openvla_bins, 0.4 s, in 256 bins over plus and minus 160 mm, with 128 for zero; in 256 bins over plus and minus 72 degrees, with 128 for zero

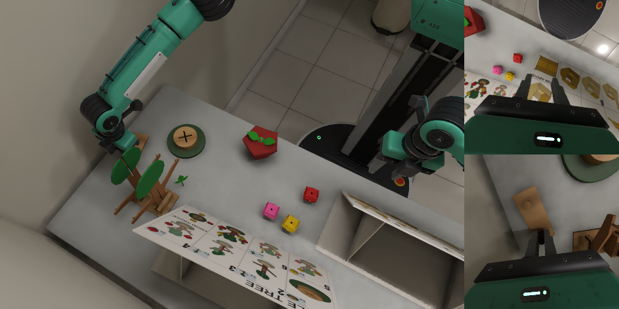R -309 -4 946, -1 45 89, 87 44 -22, 12. L 344 37 731, -9 43 90, 95 30 -4, 42. Base. Camera 888, 1 -45 -89

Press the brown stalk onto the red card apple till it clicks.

129 124 121 128 128 128 0 128 128 128 128 128 128 98 128 128 128
